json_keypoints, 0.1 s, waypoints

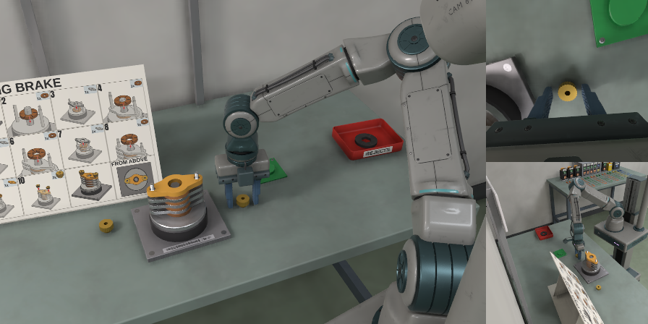R 522 78 868, 0 0 -100, -33 -94 0, 48. Camera -237 526 1657, 68 -40 -61, -52 -86 -1
{"arm": {"points": [522.0, 78.0, 988.0, 533.3, 109.6, 867.9, 511.1, 45.7, 868.1]}}

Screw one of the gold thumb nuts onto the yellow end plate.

{"arm": {"points": [526.0, 75.4, 987.9, 530.8, 88.1, 867.9, 521.7, 62.0, 868.0]}}
